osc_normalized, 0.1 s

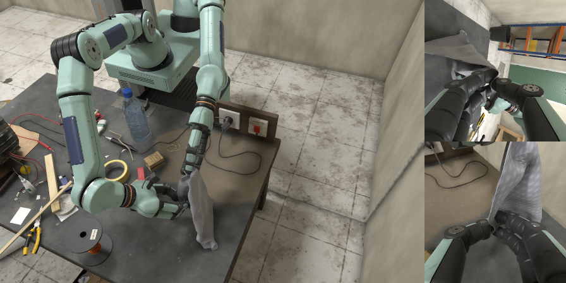R 462 -684 484, 50 54 -67, 76 -64 5, 0, tips 0 -6 176, 15 6 178, -15 3 178. L 479 -637 607, 12 -89 -44, 20 -42 89, 0, tips 0 0 174, 15 -6 178, -15 -7 179. Camera 776 -1068 1305, -30 59 -75, 91 41 -4

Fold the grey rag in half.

[0.013, -0.051, 0.019, -0.111, 0.020, 0.052, 1.00, 0.000, 0.000, 0.000, 0.000, 0.000, 0.000, 0.000, 0.000, 0.000, 0.010, -0.003, 0.005, -0.037, 0.024, 0.010, 1.00, 0.000, 0.000, 0.000, 0.000, 0.000, 0.000, 0.000, 0.000, 0.000]
